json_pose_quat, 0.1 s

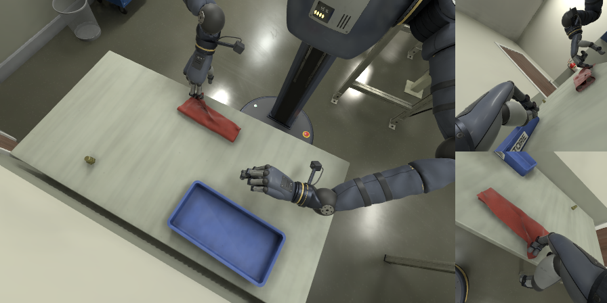R 377 -257 900, -16 0 -99, 99 0 -16, 49, tips 15 15 125, 23 79 125, 6 80 125, -10 40 66, -21 39 60. L 578 27 931, 30 -77 -56, -4 57 -82, 0, tips 15 -43 125, 24 -50 125, 6 -49 125, -10 -41 62, -22 -40 56. Camera 756 48 1536, -33 -16 -93, -54 84 5
{"right": {"position": [0.377, -0.257, 0.900], "rotation": [0.056, -0.705, -0.705, 0.057], "gripper": 0.049, "thumb": [0.015, 0.015, 0.125], "index": [0.023, 0.079, 0.125], "middle": [0.006, 0.080, 0.125], "ring": [-0.010, 0.040, 0.066], "little": [-0.021, 0.039, 0.060]}, "left": {"position": [0.578, 0.027, 0.931], "rotation": [0.125, -0.088, 0.878, -0.454], "gripper": 0.000, "thumb": [0.015, -0.043, 0.125], "index": [0.024, -0.050, 0.125], "middle": [0.006, -0.049, 0.125], "ring": [-0.010, -0.041, 0.062], "little": [-0.022, -0.040, 0.056]}}

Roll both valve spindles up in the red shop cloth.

{"right": {"position": [0.369, -0.259, 0.899], "rotation": [0.066, -0.704, -0.704, 0.067], "middle": [0.007, 0.080, 0.126]}, "left": {"thumb": [0.015, -0.049, 0.123], "index": [0.023, -0.047, 0.124], "middle": [0.006, -0.048, 0.124], "ring": [-0.010, -0.041, 0.061], "little": [-0.021, -0.040, 0.056]}}
